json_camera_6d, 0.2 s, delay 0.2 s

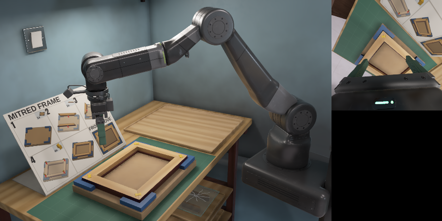R -209 73 1047, 3 93 37, -22 -35 91, 110. Base. Camera 1470, -3 -93 -37
{"arm": {"position": [-0.209, 0.073, 1.047], "rotation": [-0.974, 0.109, -0.198, -0.224, -0.354, 0.908], "gripper": 0.110}, "base": [0.000, 0.000, 0.000]}

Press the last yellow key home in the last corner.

{"done": true}
